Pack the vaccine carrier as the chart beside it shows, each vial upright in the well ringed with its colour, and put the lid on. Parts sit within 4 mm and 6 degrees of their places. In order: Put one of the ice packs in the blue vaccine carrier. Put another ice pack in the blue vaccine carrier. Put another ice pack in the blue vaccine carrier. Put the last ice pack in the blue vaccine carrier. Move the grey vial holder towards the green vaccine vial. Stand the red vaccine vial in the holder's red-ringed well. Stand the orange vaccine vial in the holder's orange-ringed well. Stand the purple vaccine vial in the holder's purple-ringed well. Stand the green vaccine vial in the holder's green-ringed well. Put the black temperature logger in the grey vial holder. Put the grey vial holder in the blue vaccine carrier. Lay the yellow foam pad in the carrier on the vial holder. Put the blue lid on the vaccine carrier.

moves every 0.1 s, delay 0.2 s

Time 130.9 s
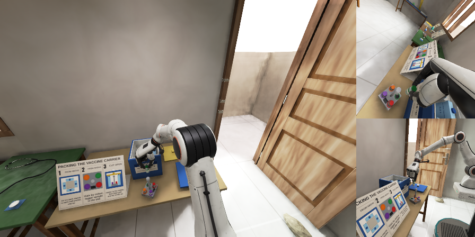C528 R447671388500600500401500484005t521546676i522582678m510564590r486560580l469560572e511559315

R502548500500494501500
R502542499500495501500t502509498r500501499
R501534499501497501500
R501523499
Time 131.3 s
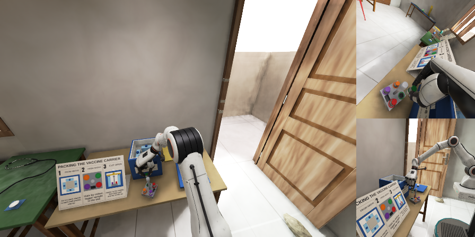C528 R446692388501600499404500473005t521546676i522582678m510564590r486560580l469560572e507569325

R501516499
R501507500
hold
hold
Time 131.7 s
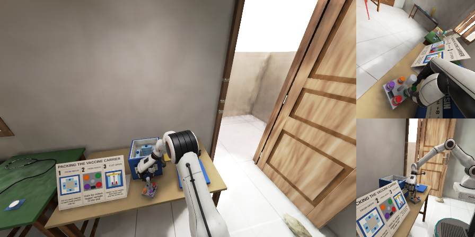C528 R446702388500600500404500471005t522546676i522582678m510564590r486561579l469560572e506573328

hold
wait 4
R500500499
R500502499
R500503499
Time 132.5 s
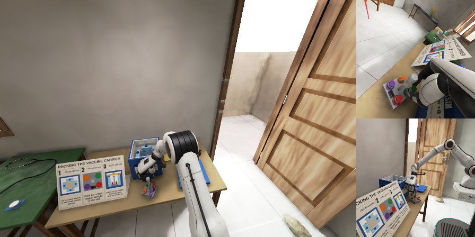C528 R446702388500600500404500472005t522546676i522582678m510564590r486561579l469560572e506572328

R500502499
R501502499
R501503500
R501504500
